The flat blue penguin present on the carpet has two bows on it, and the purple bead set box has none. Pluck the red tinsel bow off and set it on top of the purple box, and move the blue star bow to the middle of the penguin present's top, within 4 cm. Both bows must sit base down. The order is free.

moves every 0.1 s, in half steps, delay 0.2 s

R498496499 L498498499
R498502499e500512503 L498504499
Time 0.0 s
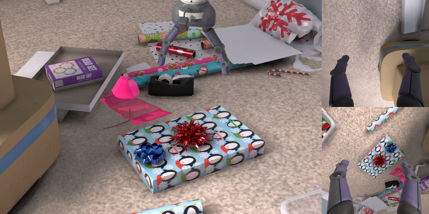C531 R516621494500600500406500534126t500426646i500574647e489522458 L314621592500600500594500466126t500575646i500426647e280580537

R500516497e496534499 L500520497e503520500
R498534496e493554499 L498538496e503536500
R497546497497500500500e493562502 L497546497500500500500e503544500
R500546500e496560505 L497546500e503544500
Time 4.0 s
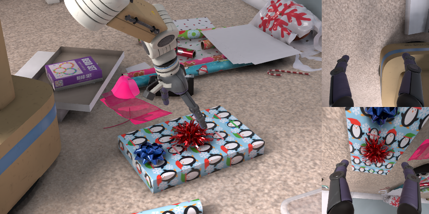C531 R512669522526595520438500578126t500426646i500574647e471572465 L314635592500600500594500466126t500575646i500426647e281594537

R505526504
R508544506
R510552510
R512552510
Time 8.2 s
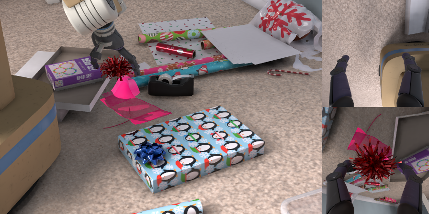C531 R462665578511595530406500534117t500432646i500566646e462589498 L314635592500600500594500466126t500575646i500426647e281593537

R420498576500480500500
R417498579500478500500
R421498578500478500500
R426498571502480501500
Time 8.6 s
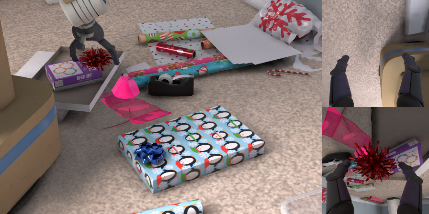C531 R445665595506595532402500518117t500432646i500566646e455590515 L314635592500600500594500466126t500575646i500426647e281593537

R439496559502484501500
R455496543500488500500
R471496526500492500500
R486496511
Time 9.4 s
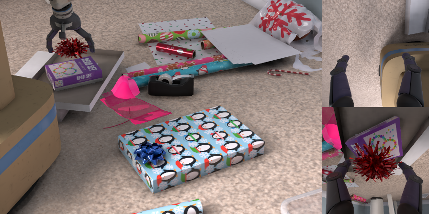C531 R425666614500595532400500501117t500432646i500566646e444585536 L314635592500600500594500466126t500575646i500426647e280593536

R498522499
R498534499
R498538499
R497536497
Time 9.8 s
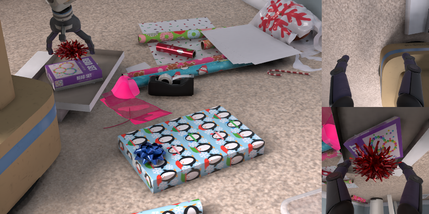C531 R425668614500595532400500501117t500432646i500566646e443585537 L314635592500600500594500466126t500575646i500426647e281593536

R498528499503500500500
R498518499
R498508499t500503501i500494502
Rt500501500i500498500
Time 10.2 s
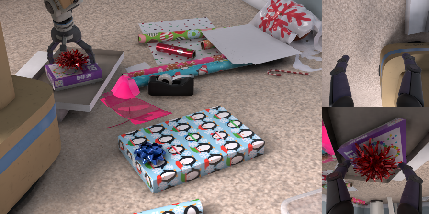C531 R425677614500595533400500500117t500432646i500566646e438583540 L314635592500600500594500466126t500575646i500426647e281593537

Rt500499500i500501500
Rt500497500i500503500
Rt500495500i500505500
Rt500494500i500507500
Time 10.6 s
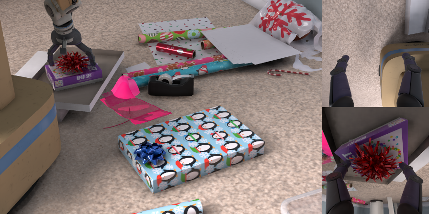C531 R424678614500594533400500500119t500431646i500567646e437583541 L314635592500600500594500466126t500575646i500426647e281593537

Rt500496500i500505500
Rt500499500
Ri500500501
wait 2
R499480494i500499500
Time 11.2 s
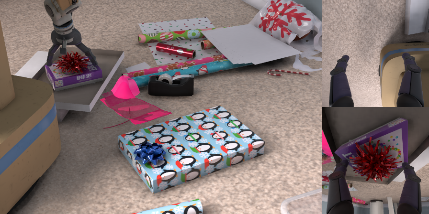C531 R424678614500594533400500500126t500426646i500575646e437583541 L314635592500600500594500466126t500575646i500426647e281593536

R500462484
R507444467
R514434452
R521444445498508499500
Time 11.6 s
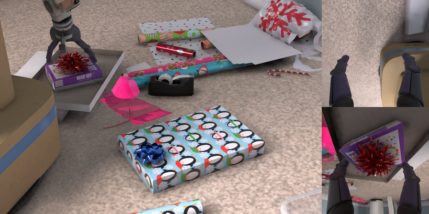C531 R424673612500594533400500500126t500426646i500574647e441585537 L314635592500600500594500466126t500575646i500426647e281593537

R527464445497518500500
R532484441497528500500
R537496435497534500500t500505500i500494500
R544502427497538500500t500513500i500488500e508514429
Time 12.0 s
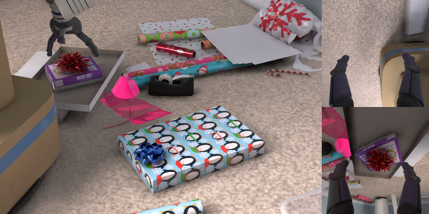C531 R429663600503595532400500509126t500426646i500574646e449590523 L314635592500600500594500466126t500575646i500426647e281593536

R547506420496538502500i500488500
R551508415496538502500t500509500i500493500
R551508418497538500500t500500501i500496501
R551510415497538500500t500498500i500497500
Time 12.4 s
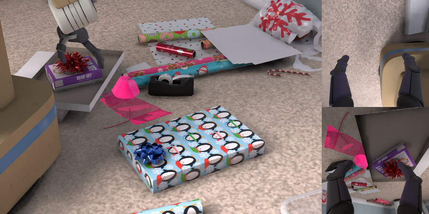C531 R439664584510596528407500536108t500438646i500562647e451593508 L314635592500600500594500466126t500575646i500426647e281594537

R551510415497538500500t500499500
R551510415497538500500t500503499
R551508418499538502500t500502500i500499500
R551508418499538502500t500504501i500494501
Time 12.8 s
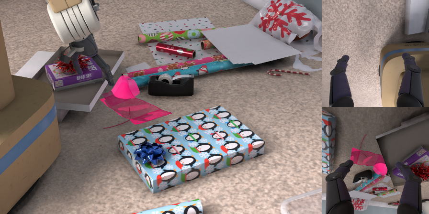C531 R450667566516596522420500560104t500438646i500558647e455591492 L314635592500600500594500466126t500575646i500426647e281594537

R551508415497536500500t500501500i500498500
R552508414497538500500t500504500i500495500
R554508415499538502500t500500499i500503499
R553510416499538502500
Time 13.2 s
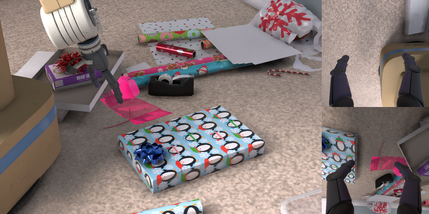C531 R462669548520597516440500580097t500441647i500555647e455588478 L314635592500600500594500466126t500575646i500426647e281594537

R551508415499538502500
R551508415497538503500
R554508415497538503500
R550508420499536502500
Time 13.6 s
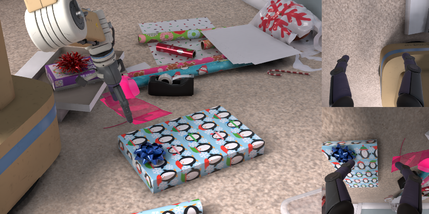C531 R473671530522597509465499594100t500441646i500558647e451585467 L314635592500600500594500466126t500575646i500426647e281594537

R548506423499534502500
R539504436499528502500
R529504452500522500500
R517502473498512499500
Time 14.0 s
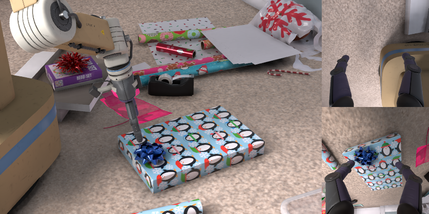C531 R484674513521598503490499599100t500441646i500558647e446583461 L314635592500600500594500466126t500575646i500426647e281594537

R509498486498506499500
R504496495500502500500
hold
hold
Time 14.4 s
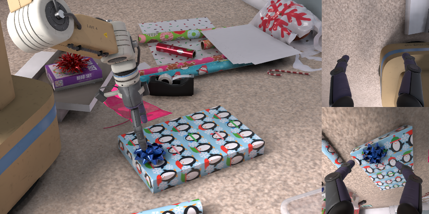C531 R487674508521598501498500600100t500441646i500558647e445582459 L314635592500600500594500466126t500575646i500426647e281594537

hold
R503516500500504500500
R507534498500508500500
R510548498498510499500
R511554499498508499500
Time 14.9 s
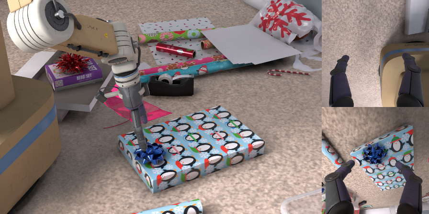C531 R487676508521598500499500600100t500441646i500558647e446582460 L314635592500600500594500466126t500575646i500426647e281594537

R511552499501506498500
R508542499
R506526499500502500500
R503512500
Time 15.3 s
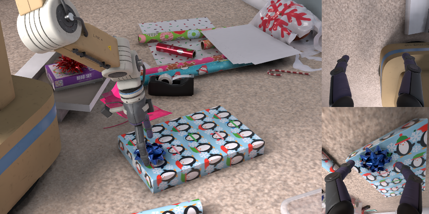C531 R490687507521598499505500600100t500441646i500558647e448586467 L314635592500600500594500466126t500575646i500426647e281594537

hold
hold
Rt500513500i500487500
hold
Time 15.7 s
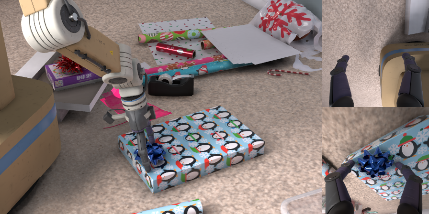C531 R490691507521598499506499600100t500441646i500558646e449587469 L314635592500600500594500466126t500575646i500426647e281594537

Ri500486501
Rt500508501i500486501
Ri500486501
Rt500506501
